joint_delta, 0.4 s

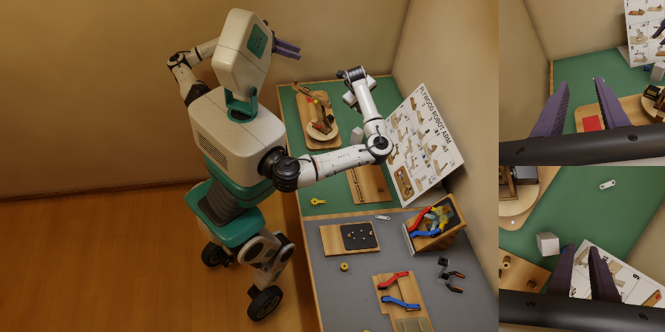R joints 90 26 -77 87 -110 87 -26, 605 -102 189, 42 6 -91, 91 -11 41, 21. L joints 48 72 -33 108 -82 46 -16, 578 262 282, 69 -59 -42, -65 -76 0, 40. Torso joints 311. Base. Camera -522 -830 1407, 37 51 -77, 77 -64 -5

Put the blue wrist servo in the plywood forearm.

R419558540466516447695500 L500500500500500501500500 B500500500
